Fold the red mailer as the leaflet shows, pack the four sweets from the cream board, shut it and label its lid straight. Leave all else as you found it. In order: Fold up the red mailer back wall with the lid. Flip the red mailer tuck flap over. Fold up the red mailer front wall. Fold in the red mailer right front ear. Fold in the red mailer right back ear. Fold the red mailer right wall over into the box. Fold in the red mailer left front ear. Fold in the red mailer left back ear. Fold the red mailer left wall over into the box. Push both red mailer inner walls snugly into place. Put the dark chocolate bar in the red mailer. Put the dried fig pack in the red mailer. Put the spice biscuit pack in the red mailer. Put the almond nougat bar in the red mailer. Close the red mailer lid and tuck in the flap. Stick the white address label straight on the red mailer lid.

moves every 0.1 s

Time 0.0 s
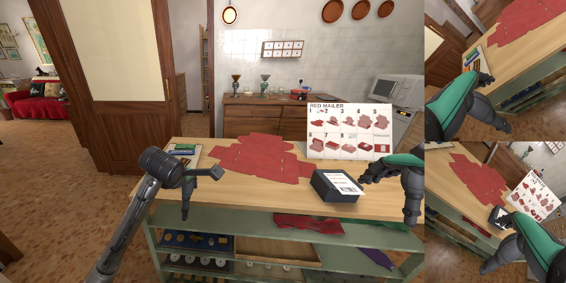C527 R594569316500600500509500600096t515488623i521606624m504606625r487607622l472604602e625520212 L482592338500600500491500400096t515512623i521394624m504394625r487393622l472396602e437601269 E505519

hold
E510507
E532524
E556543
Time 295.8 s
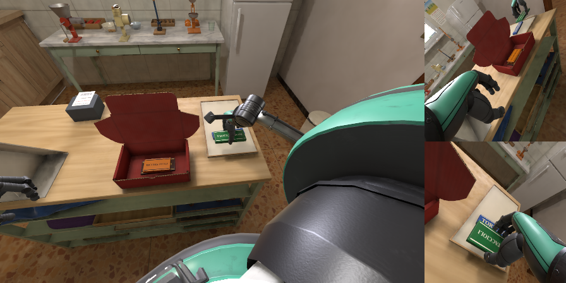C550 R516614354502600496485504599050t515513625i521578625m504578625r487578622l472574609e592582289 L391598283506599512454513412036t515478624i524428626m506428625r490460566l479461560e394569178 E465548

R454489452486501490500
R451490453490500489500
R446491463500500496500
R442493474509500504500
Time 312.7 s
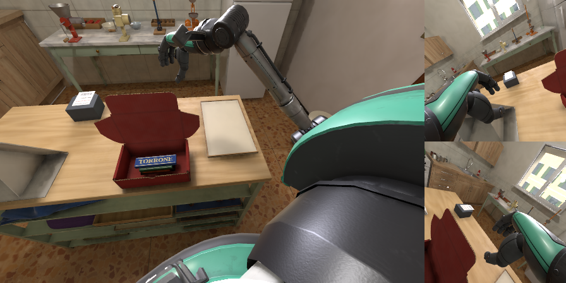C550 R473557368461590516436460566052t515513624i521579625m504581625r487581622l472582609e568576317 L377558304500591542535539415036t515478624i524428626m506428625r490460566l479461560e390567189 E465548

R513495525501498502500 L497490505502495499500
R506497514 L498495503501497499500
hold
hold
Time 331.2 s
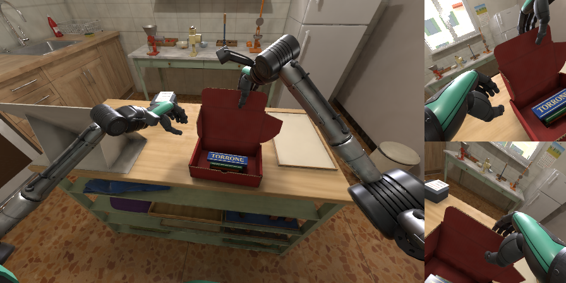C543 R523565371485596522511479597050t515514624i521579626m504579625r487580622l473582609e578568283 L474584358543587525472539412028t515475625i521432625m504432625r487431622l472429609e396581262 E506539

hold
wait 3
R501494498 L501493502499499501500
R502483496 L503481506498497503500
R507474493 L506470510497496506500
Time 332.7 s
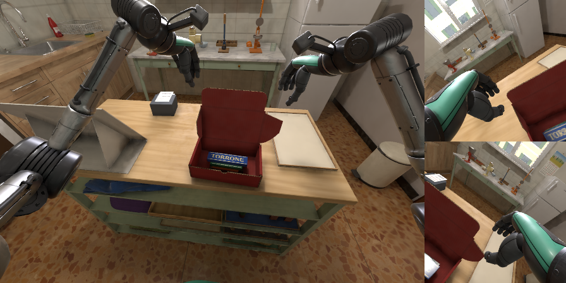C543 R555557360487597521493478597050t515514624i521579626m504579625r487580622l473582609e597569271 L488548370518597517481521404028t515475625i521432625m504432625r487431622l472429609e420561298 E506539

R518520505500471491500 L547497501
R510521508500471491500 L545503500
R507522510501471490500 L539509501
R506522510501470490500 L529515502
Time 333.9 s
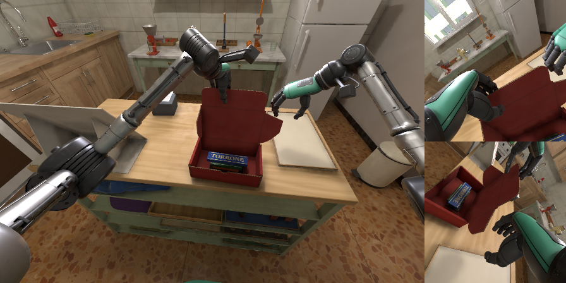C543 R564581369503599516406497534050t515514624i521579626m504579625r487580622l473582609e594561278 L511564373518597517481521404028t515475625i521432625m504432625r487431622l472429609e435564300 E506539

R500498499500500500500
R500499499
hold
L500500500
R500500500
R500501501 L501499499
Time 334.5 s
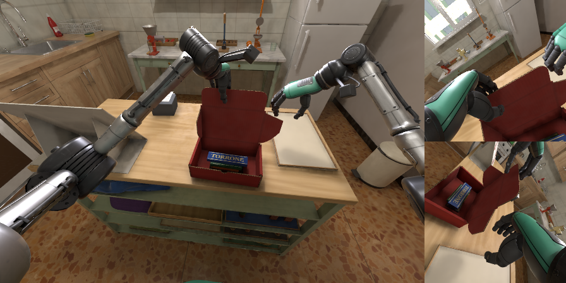C543 R564580369503599516406498534050t515514624i521579626m504579625r487580622l473582609e593560279 L511564373518597517481521404028t515475625i521432625m504432625r487431622l472429609e435564300 E506539

hold
R500500500
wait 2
Lt500494500i500504500m500505500r500505500l500505500
hold
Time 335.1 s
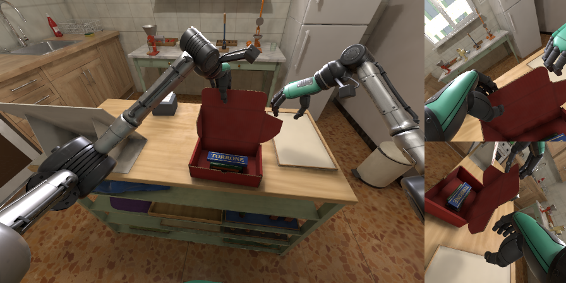C543 R564581369503599516406498534050t515514624i521579626m504579625r487580622l473582609e593560279 L511564373518597517481521404027t515475625i521432625m504432625r487431622l472429609e435564300 E506539

Lt500494500i500504500m500505500r500505500l500505500
Lt500495500i500504500m500505500r500505500l500505500
Lt499495500i500504500m500505500r500505500l500505500
Lt499495500i500505500m500505500r500506500l500505500
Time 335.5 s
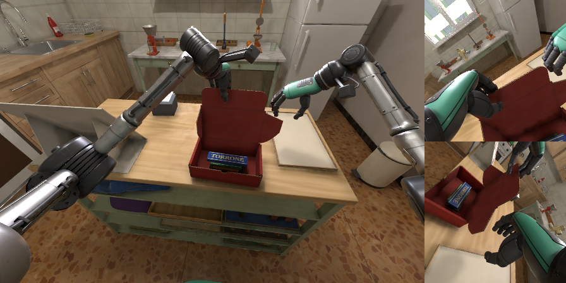C543 R564581369503599516406498534050t515514624i521579626m504579625r487580622l473582609e593560279 L511564373518597517481521404012t515466625i521438625m504440625r487439622l472437609e435564300 E506539

Lt500495500i500505500m500505500r500506500l501505500
Lt500495500i500505500m500505500r500506500l501505500
Lt500495500i500505500m500505500r500506500l500505500
Lt500495500i500505500m500505500l500505500
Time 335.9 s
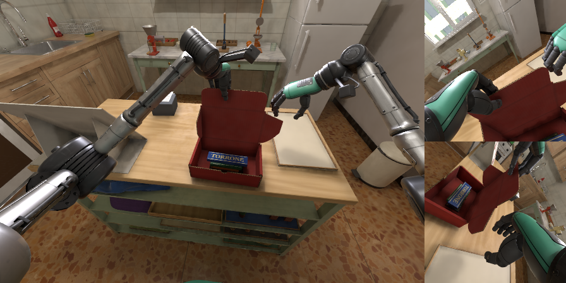C543 R564581369503599516406498534050t515514624i521579626m504579625r487580622l473582609e593560279 L511564373518597517481521404001t515461625i521444626m504445626r487446622l472443609e435564300 E506539

Lt500498500i500505500m500500499r500500499
Lt501487495i500504498m500502498r500503499l501501500
L500501500500499500500t502477491i499508496m500504497r501503499l501501499
Lt503471486i499511494m500507497r501504498l501502499
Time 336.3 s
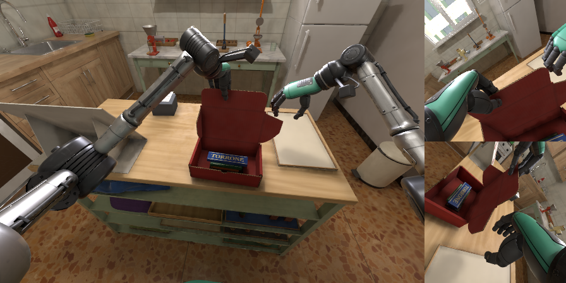C543 R564581369503599516406498534050t515514624i521579626m504579625r487580622l473582609e593560279 L511564373518597517481521404000t515461625i521446626m504446625r487447622l472445610e435564300 E506539

Lt503473488r501505498
Li500512495m501507497l501502499
L499499499501500499500
L499500494508499498500i499512495
L498502488517499497500
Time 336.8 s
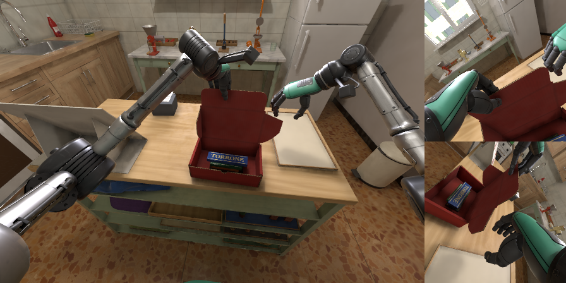C543 R564581369503599516406498534050t515514624i521579626m504579625r487580622l473582609e593560279 L511564372519596522481525405000t515459625i522446625m504447625r487447622l473444609e433566299 E506539

L497503484521500496500
L497505484521500496500
L497508486521499496500
L498511487521499495500
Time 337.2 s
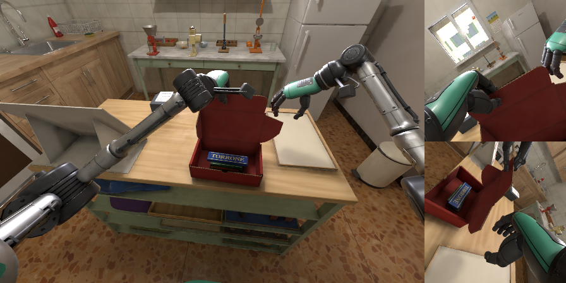C543 R564581369503599516406497534050t515514624i521579626m504579625r487580622l473582609e593560279 L510565367524583550483554418000t515459625i521446625m504447625r487447622l472443609e424575291 E506539

L498513488520499495500
L498516489520499496500e486520474
L498519492520499496500
L498521494520499496500
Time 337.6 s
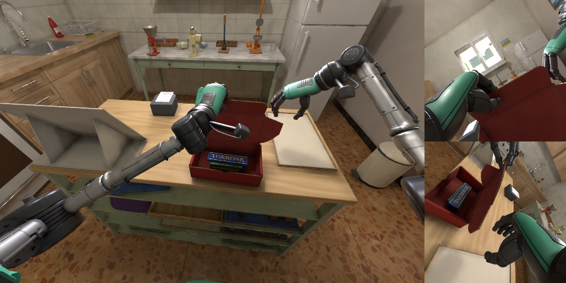C543 R564581370503599516406497534050t515514624i521579626m504579625r487580622l473582609e593561280 L509567363529562573487578438000t516458624i521445625m504446625r487446623l473442609e417584281 E506539

L499523496520499495500l500502499
L499524497520499495500
L499524499519500496500e504518477
L499523500519500496500e505512485
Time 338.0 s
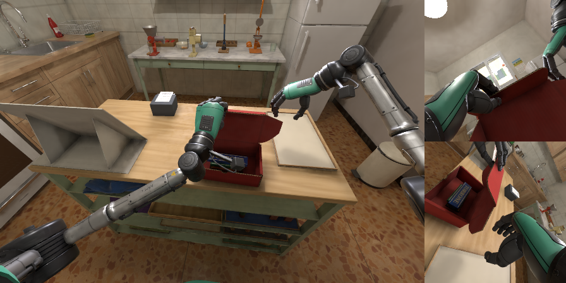C543 R564581370503599516406497534050t515514624i521579626m504579625r487580622l473582609e593561279 L508572361531536588493593465000t515457624i521445625m504445626r487445623l473444609e417592270 E506539

L499523501520500495500e506507493
L499522501519500496500
L500515501511500497500
L500508501503500498500
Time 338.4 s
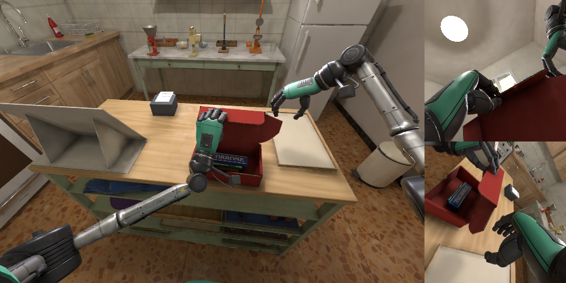C543 R564581369503599516406497534050t515514624i521579626m504579625r487580622l473582609e593561279 L508577360532510594497599490000t515458624i521446625m504445626r487445623l473444609e419594269 E506539

hold
L499504501499500500500
R499500501
R490502502
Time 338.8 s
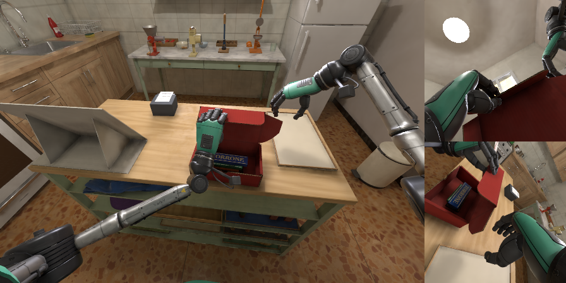C543 R564581370503599516406497534050t515514624i521579626m504579625r487580622l473582609e593560279 L508577360532509594498600491000t515458624i521446625m504445626r487445623l473444609e419594269 E506539

R480505504
R475507505
R474507505501499500500
R473506505501499500500
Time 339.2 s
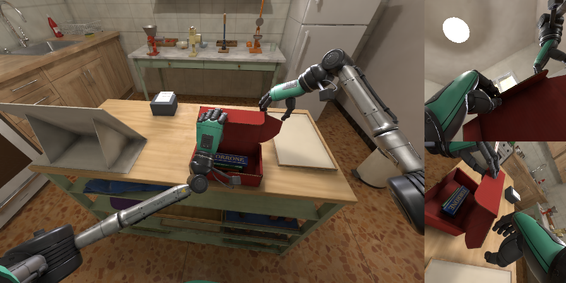C543 R553584371503599517406497533050t515514624i521579626m504579625r487580622l473582609e589562281 L508577360532509594498600491000t515458624i521446625m504445626r487445623l473444609e419594269 E506539

R475506504 Lt503474488i499512495m500509496
R483504497501503500500
R491503490500508500500
R498501489497514500500
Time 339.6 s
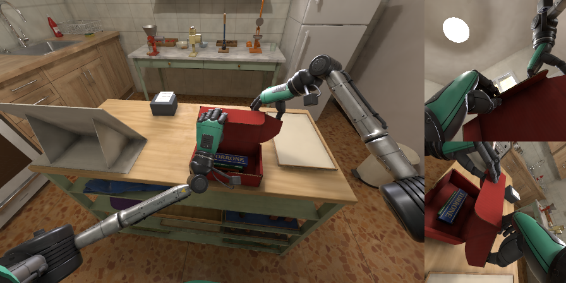C543 R547585370504598517407498538050t515514624i521579626m504579625r487580622l473582609e588565280 L509577360532509594498600491000t515458624i521446625m504445626r487445623l473444609e419594269 E506539

R500500492494519501500
R500499494493521502500
R499500494493522503500t502500500
R498500495493522504500
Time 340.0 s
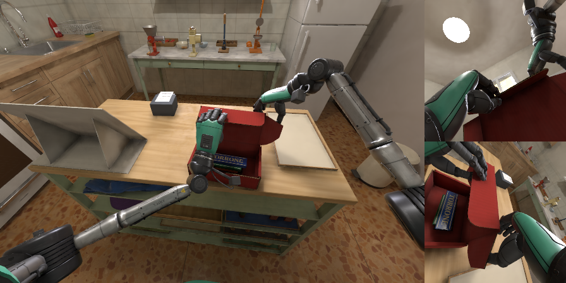C543 R547585366504600505425500567050t513514624i521579626m504579625r487580622l473582609e590568277 L508577360532509594498600491000t515458624i521446625m504445626r487445623l473444609e419594269 E506539

R496499495493522505500e503502497
R494499496493522505500t504501500
R491500496494522505500
R487500496495521505500
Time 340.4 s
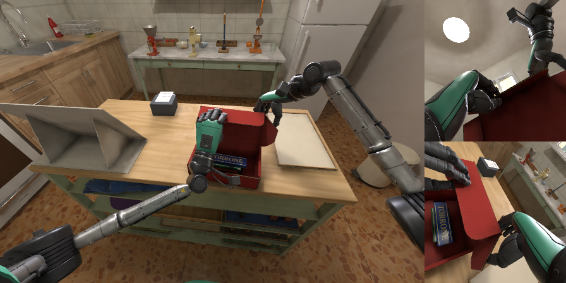C543 R544585364497600495450502587051t513513624i521579626m504579625r487580622l473582609e591569276 L508577360533509594498600491000t515458624i521446625m504445626r487445623l473444609e419594269 E506539

R485499496497519505500t505502501
R489500498498512503500t505503501
hold
Rt505502500
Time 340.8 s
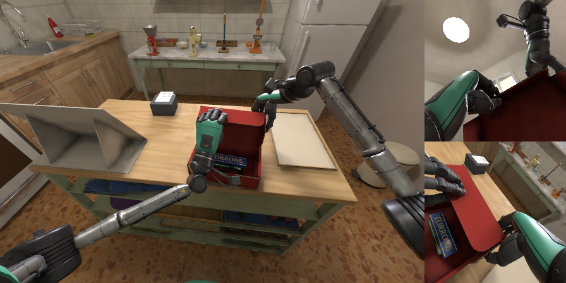C543 R541585363492599494463503593050t514514625i521579626m504579625r487580622l473582609e590571276 L508577360533510594498600491000t515458624i521446625m504445626r487445623l473444609e419594269 E506539

R498500501500500500500
L500504502
hold
hold
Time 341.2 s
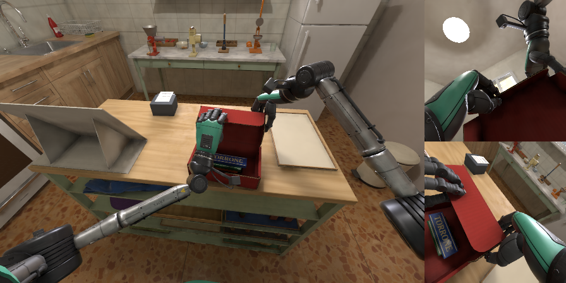C543 R541585363492599494463503593049t515515625i521579626m504579625r487580622l473582609e589571276 L508577360533509594498600491000t515458624i521446625m504445626r487445623l473444609e419594269 E506539

R499500497503500500500 L498504497498500500500
R499501492507500500500 L497504492497499500500t504474487
R498501489509499500500 L496504489
R497502489510499500500 L497504488
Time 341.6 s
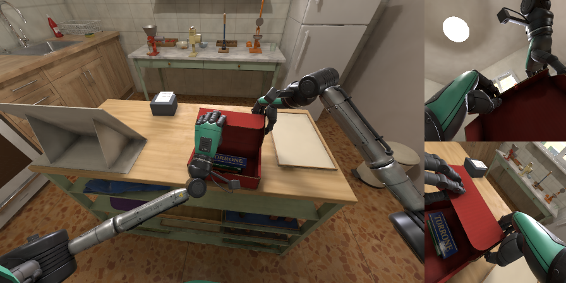C543 R541585360492600504463493593049t516515625i521579626m504579625r487580622l473582609e592574271 L507578356532511594498599489000t515458624i521446625m504445626r487445623l473444609e417594267 E506539

R497503490510500500500 L497505488
R498503490509500500500t503500499 L497506489
R498504490509500500500 L497507489
R498505490510500500500 L497507488
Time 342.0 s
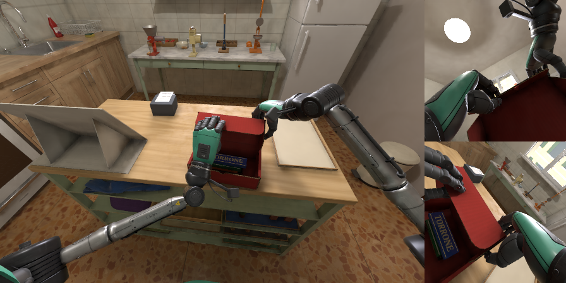C543 R540586356492598519463480591049t516515624i521579626m504579625r487580622l473582609e597578263 L506578351532511594498599489000t515458624i521446625m504445626r487445623l473444609e415595263 E506539

R498505491510500500500 L498507488
R498505491510499500500 L498508489
R498506491509499500500t502501501 L498509489
R498507491509500500500t501501501 L498510489
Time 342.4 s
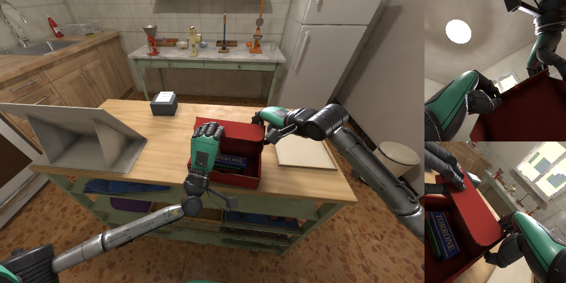C543 R539588352492594532462467586050t516514624i521579626m504579625r487580622l473582609e600582255 L505580346532511594498599490000t515458624i521446625m504445626r487445623l473444609e413595261 E506539

R498507492510500500500 L499510489
R498507492510499499500 L499510490
R499508492509499499500 L499511490
R499508492509499500500t501502500 L499512491
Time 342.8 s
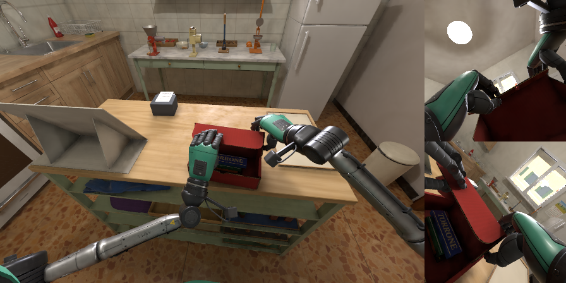C543 R539590349493589546460455580050t516514624i521579626m504579625r487580622l473582609e603585246 L504583341532510594498599490000t515459624i521446625m504445626r487445623l473444609e411595258 E506539

R499508493510499500500 L500512491t505473488i499511496
R499508493510499500500 L500513491
R499509493510499499500 L500513491
R499509494510499499500 L500513492
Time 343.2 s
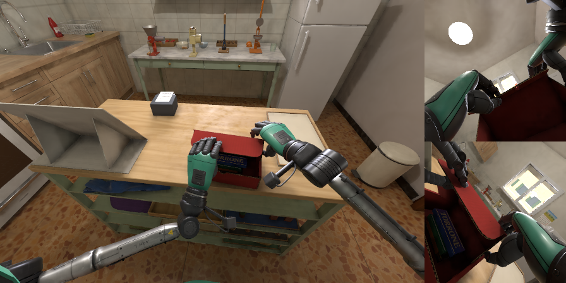C543 R538593346493581558458444572049t515515624i521579626m504579625r487580622l473582609e603588237 L503586336532510594498599490000t515458624i521446625m504445626r487445623l473444609e410595255 E506539

R500510494509499500500 L500514493
R500510494509499500500 L500514493
R499510495510499500500 L500515493
R499509495509499499500 L500514494
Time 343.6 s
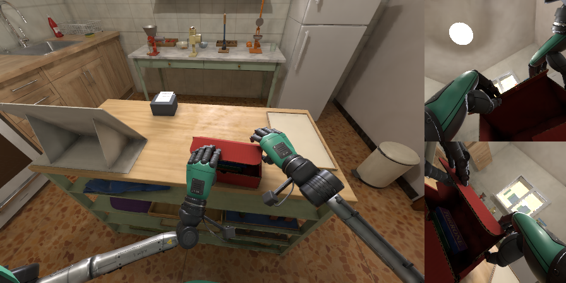C543 R538597343492572569457435563049t515515624i521579626m504579625r487580622l473582609e601592228 L503591332532510594498599490000t515458624i521446625m504445626r487445623l473444609e409596253 E506539

R500507497505500499500 L500510497
R500503500t502500500 L501506501
hold
hold
hold
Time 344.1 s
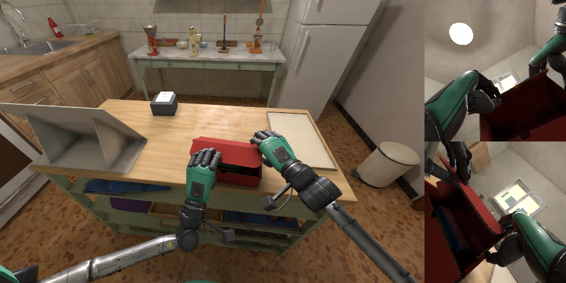C543 R538598343492570571457433561049t515515624i521579626m504579625r487580622l473582609e599593225 L502592331532510594498599490000t515458624i521446625m504445626r487445623l473444609e409596252 E506539

hold
hold
R500500502
hold
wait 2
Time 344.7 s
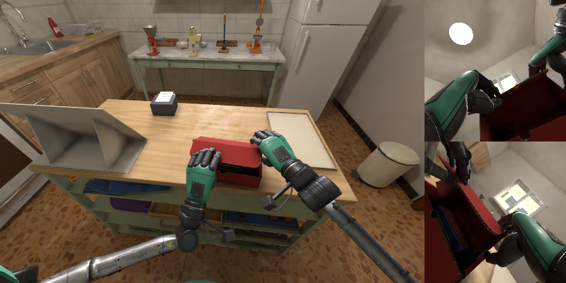C543 R538598343492570571457433561050t515514624i521579626m504579625r487580622l473582609e599593225 L503592331532510594498599490000t515458624i521446625m504445626r487445623l473444609e409596252 E506539

L500500501500500500500
hold
hold
hold
L500500500500500500500
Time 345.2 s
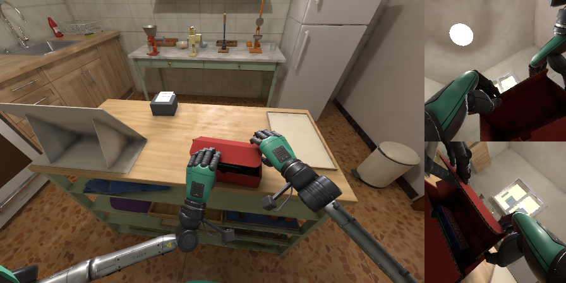C543 R538598343492570571457433561050t515514624i521579626m504579625r487580622l473582609e599593225 L502591331532510594497600491000t515458624i521446625m504445626r487445623l473444609e409595252 E506539

hold
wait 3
L500500500500500500500
hold
hold
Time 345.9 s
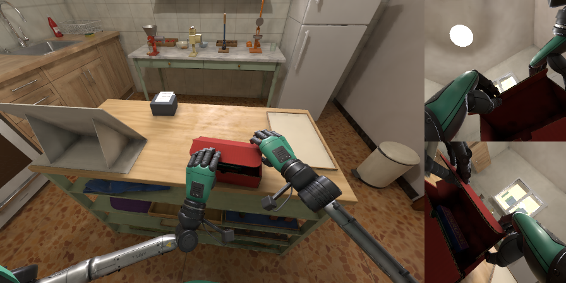C543 R538598343492570571457434561050t515514624i521579626m504579625r487580622l473582609e599593225 L502591331532509594497600492000t515458625i521446625m504445626r487446623l473444609e409595252 E506539

hold
R501502502504500502500 Lt503483493i500506497m501506497r500504498
R502503504508499503500 Lt500497499i500501500m500501500r500501500
R503504504509499503500 Lt500501500i500499500m500499500r500499500l500499500
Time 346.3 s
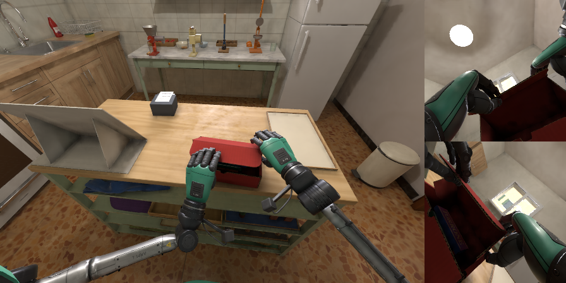C543 R538598344490564576458428555050t515514624i521579626m504579625r487580622l473582609e597595223 L502591331532509594497600492000t515460625i521445626m504445626r487445623l473444609e409595252 E506539

R504504504509499504500 L500501500499500500500t500501500i500498500m500498500r501498500l500498500
R503504505509499504500 L502506498495500500500t500501500i500498500m500498500r500498500l500497500
R503505505509500503500 L505511496491500501500t500502500i500497500m500497500r500497500l500497500
R502507503506500502500t500501500 L506512493490500502500t500508499i500493500m500494499r501496498l500493500
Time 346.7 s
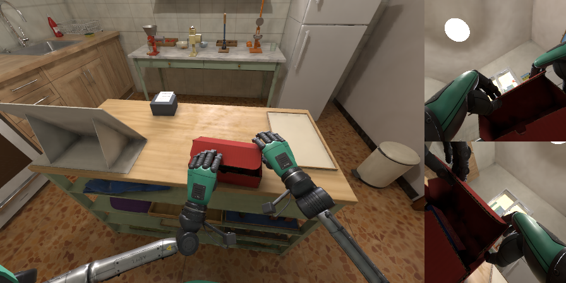C543 R539600346486554583461420546050t516514624i521579626m504579625r487580622l473582609e591598219 L504595330532517593496598483007t515463625i521441626m504440626r487441623l473441609e409596251 E506539

R501507501 L506509491491500502500t500514499i500487499m500489499r500490499l499488501
R500505500t500501500 L506509491492500502500t500518499i500483499m500487498r500484499l499485501
L506508492493500502500t500517500i500483500m500480498r501481498l500487500
L505509493493500503500t500516500i500484500m501484499r501480498l500482500
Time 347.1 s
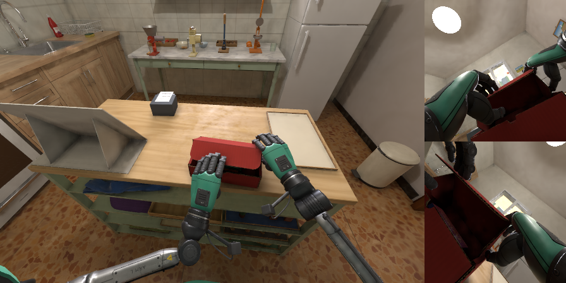C543 R539601346486553584462419545047t515517624i521579626m504579625r487580622l473582609e589599218 L506599326531529591493596472046t515482624i521422625m504421624r488422621l472424609e409597247 E506539

L505508493493501503500t500516500i500485500m501482500r500483500l500482499
Rt501497501 L503505495t500511500i500491500m500492501r499491501l500489499
hold
Rt501496500
hold
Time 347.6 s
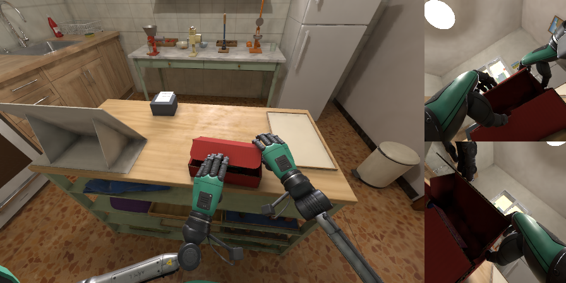C543 R539601346486553584462419545047t515517624i521579626m504579625r487580622l473582609e589599218 L507601324531534589490594467071t515496624i521410625m504410625r487410622l472409609e409597246 E506539

Rt501495500i500501499 Lm500501500
hold
Rt501495500 L500500501
Rt501494500 L499500502i500501500
Ri500499500
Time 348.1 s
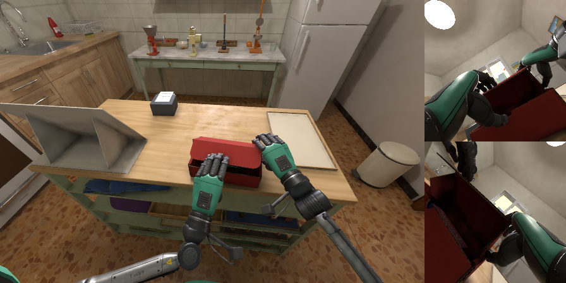C543 R539601346486553584462419545048t515516624i521580625m504579625r487580622l473582609e589599218 L507601325531534589490594467071t515496624i521410625m504410625r487410622l472409609e409597246 E506539

Ri500499501
Rt501493501 Lm500501501
L500500500499499500500
R500503500
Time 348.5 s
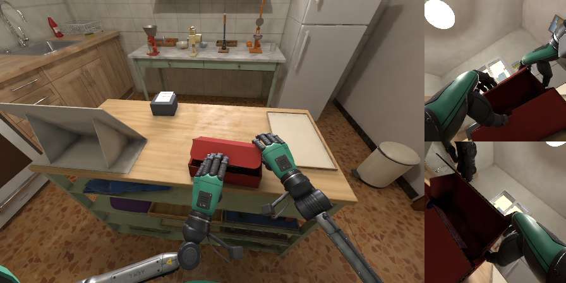C543 R539601346486553584462419544048t515516625i521579626m504579625r487580622l473582609e589599218 L507601325530535589491594467070t515496624i521411625m504410626r487410622l472409609e410597246 E506539

R501505500 Lm500502500
R501507501t501492500
R500507501
R500507501
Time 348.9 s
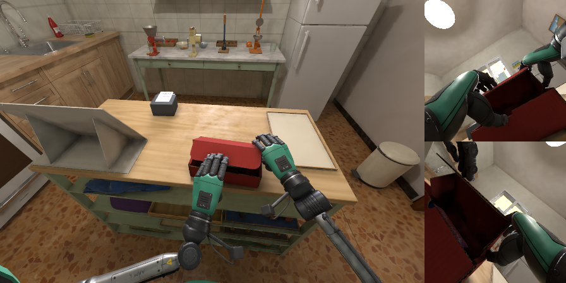C543 R539602346486553584462419544046t514518624i521579626m504579625r487580622l473582609e588600218 L507601325530535589491594467069t515496624i521411625m504412626r487410622l472409609e410598246 E506539

Rt502489500 Lm500499500
R501507502t503488500i501500499
Rt503487500
Rt503486501
Rt503485501
hold
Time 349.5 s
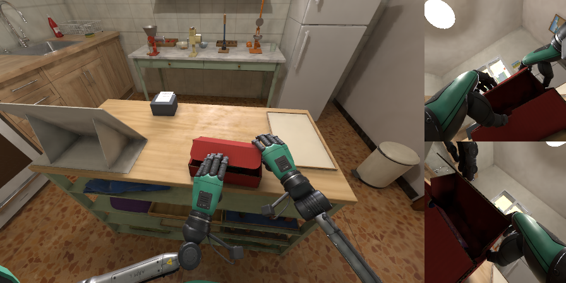C543 R540602346486553584462419544046t514518624i522579625m504579625r487580622l473582609e589599218 L507601325530535589491594467070t515496624i521411625m504411626r487410622l472409609e410598246 E506539

R500508502t504484500 L501503502498500501500
Rt504483500i499500501 L501506503494501502500
L501509503490501502500
Rt504482500 L500510504489501503500
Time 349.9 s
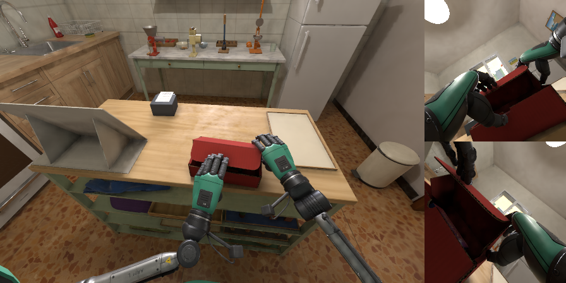C543 R539602346486553584461419544047t514518624i521580626m504579625r487580622l473582609e588600218 L507603325530542586489591460071t515496624i521411625m504409626r487410622l472409609e410598245 E506539

R501509502t505481500i500499500 L500511505489501503500
Rt505480500 L501510508490500503500m500503499
L502509510491500503500
Rt506479500 L502508511492500502500
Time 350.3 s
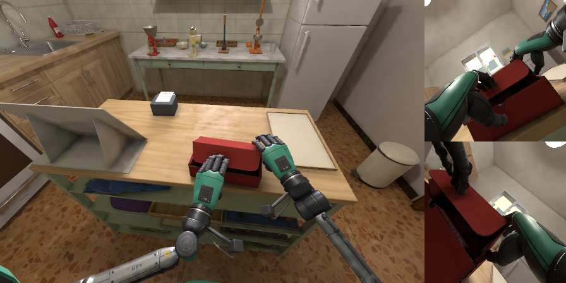C543 R540602346486552584461419544046t514518624i521579626m504579625r487580622l473582609e588600218 L507607327528554579484584448070t515496624i521411625m504410624r487410622l472409609e410598246 E506539

Rt506478499 L502506509494500501500m499502501
Rt506477499 L501504506
hold
Rt506477499 Lr501501500
